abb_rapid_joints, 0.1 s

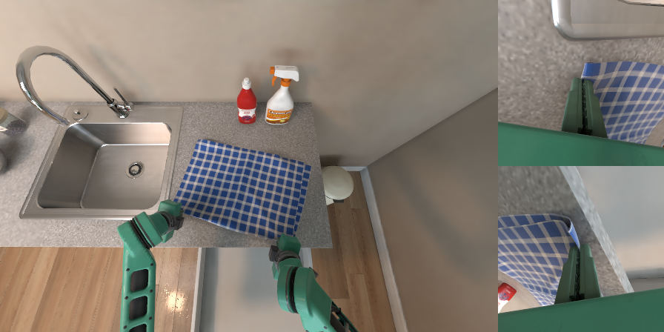R joints -41 -56 28 126 135 98 117, 246 -104 171, 38 -1 -92, -89 27 -37, 2. L joints 2 -45 33 115 149 102 41, 338 246 170, 31 0 -95, 92 -26 30, 2. Torso joints 478. Base. Head 0 69. Camera 256 0 845, 36 0 -93, 0 -100 0
T_ROB_R: MoveAbsJ [-41.0,-55.6,28.2,125.6,135.3,97.8,116.7], vmax, fine, tool0;
T_ROB_R: g_MoveTo 2.4;
T_ROB_L: MoveAbsJ [2.3,-45.3,33.0,115.5,149.0,102.4,40.6], vmax, fine, tool0;
T_ROB_L: g_MoveTo 2.2;
Set_torso [477.8];
Set_base [0.0,0.0,0.0];
Set_head [-0.1,68.8];

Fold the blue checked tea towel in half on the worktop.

T_ROB_R: MoveAbsJ [-38.7,-54.9,29.8,125.5,135.1,99.8,113.1], vmax, fine, tool0;
T_ROB_R: g_MoveTo 5.3;
T_ROB_L: MoveAbsJ [1.9,-43.5,34.6,114.3,147.5,105.3,39.8], vmax, fine, tool0;
T_ROB_L: g_MoveTo 5.6;
Set_base [0.1,0.0,0.0];
